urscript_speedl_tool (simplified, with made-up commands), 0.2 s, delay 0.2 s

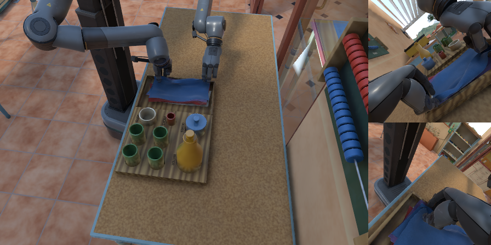R -94 781 789, -2 99 -14, 14 14 98, 13, tips 24 43 122, 26 73 125, 6 73 124, -13 40 67. L 96 777 785, -4 95 -30, 13 31 94, 8, tips 20 -24 124, 24 -48 121, 6 -49 120, -13 -40 67. Base. Camera 836, 0 81 59, 100 0 0

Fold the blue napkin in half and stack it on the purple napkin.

right: speedl(in_tool([-0.003, 0.024, -0.003, -0.11, -0.01, -0.01]), a=5)
right: rq_move(220)
right: set_thumb([0.000, 0.000, 0.000])
right: set_index([0.000, 0.000, 0.000])
right: set_middle([0.000, 0.000, 0.000])
right: set_ring([0.000, 0.000, 0.000])
left: speedl(in_tool([-0.001, 0.012, -0.005, 0.00, 0.00, 0.00]), a=5)
left: rq_move(235)
left: set_thumb([0.000, 0.000, 0.000])
left: set_index([0.000, 0.000, 0.000])
left: set_middle([0.000, 0.000, 0.000])
left: set_ring([0.000, 0.000, 0.000])
set_base([0.000, 0.000, 0.00])
